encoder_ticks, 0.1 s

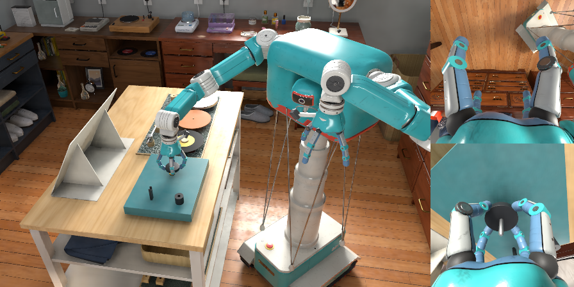R joints 63 26 -47 55 59 -91 -26, 584 -210 81, 0 0 -100, 53 85 0, 49, tips 0 -32 123, 30 0 123, 0 30 122, -32 0 122. L joints 77 75 -40 106 -73 115 -36, 403 333 395, 0 0 -100, 0 -100 0, 126, tips 0 73 123, 73 0 123, 0 -73 123, -73 0 123. Torso joints 473. Base. Camera 1130 846 1026, -47 -66 -58, -80 60 -3
2761,2342,1517,2668,2719,1009,1754,49,0,-32,123,30,0,123,0,30,122,-32,0,122,2926,2897,1590,3258,1212,3359,1639,126,0,73,123,73,0,123,0,-73,123,-73,0,123,473,0,0,2048

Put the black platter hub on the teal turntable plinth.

2763,2339,1516,2660,2719,1012,1749,34,0,-7,112,1,-5,108,-4,1,109,3,-5,104,2926,2896,1590,3257,1212,3359,1639,126,0,73,123,73,0,123,0,-73,123,-73,0,123,473,0,0,2048
